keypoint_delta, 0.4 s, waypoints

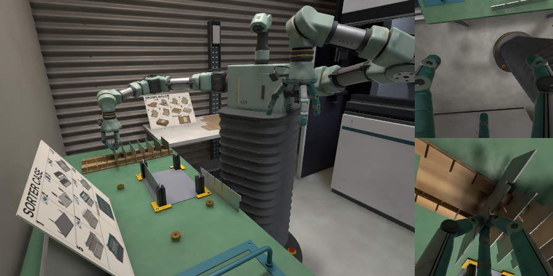R -477 390 1059, 0 100 0, 88 0 48, 0, tips 0 -9 146, 6 4 146, -4 4 146. L 259 152 658, 0 100 0, -79 0 61, 142, tips 0 82 147, 71 -41 147, -71 -41 147. Base. Camera 472, -1 32 95, 100 3 0

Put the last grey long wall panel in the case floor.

R529430481494500494510500502t500516491i481489486m519488486 L501500500499500500499500500 B500500500
